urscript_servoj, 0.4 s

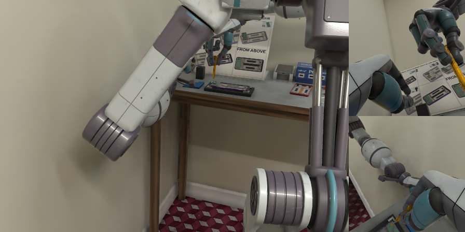R joints 113 12 -101 91 -62 45 135, 590 258 941, -6 8 -99, -32 94 10, 0, tips 21 46 153, 25 69 155, 9 56 79. L joints 10 34 3 111 23 11 24, 672 355 903, 88 -31 -36, -41 -10 -91, 0, tips 22 -45 154, 25 -71 155, 9 -55 93. Torso joints 461. Base. Camera -818 214 1254, 92 13 -37, 15 -99 3
servoj([1.9675, 0.2152, -1.7591, 1.5797, -1.0759, 0.7873, 2.3544]) # right
rq_move(255) # right
set_thumb([0.021, 0.046, 0.153]) # right
set_index([0.025, 0.069, 0.155]) # right
set_middle([0.009, 0.056, 0.079]) # right
servoj([0.1679, 0.5971, 0.0584, 1.9379, 0.4056, 0.1994, 0.4207]) # left
rq_move(255) # left
set_thumb([0.022, -0.045, 0.154]) # left
set_index([0.025, -0.071, 0.155]) # left
set_middle([0.009, -0.055, 0.093]) # left
set_torso([0.461])
set_base([0.000, 0.000, 0.0000])

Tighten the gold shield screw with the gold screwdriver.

servoj([1.9049, 0.1407, -1.6701, 1.4240, -0.9642, 1.0787, 1.9877]) # right
set_thumb([0.024, 0.063, 0.147]) # right
set_index([0.028, 0.050, 0.147]) # right
servoj([0.1681, 0.5974, 0.0580, 1.9368, 0.4057, 0.2000, 0.4209]) # left
rq_move(254) # left
set_index([0.024, -0.071, 0.156]) # left
